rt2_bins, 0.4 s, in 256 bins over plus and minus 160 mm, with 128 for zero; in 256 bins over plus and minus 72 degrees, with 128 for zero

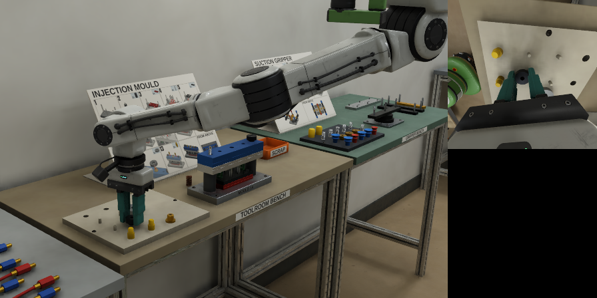R 882 243 35, 0 0 -100, 100 -5 0, 27. Base. Camera 229 1244 570, 37 -88 -30, -92 -40 2

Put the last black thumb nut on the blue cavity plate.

0 120 100 165 128 128 153 209 128 128 128
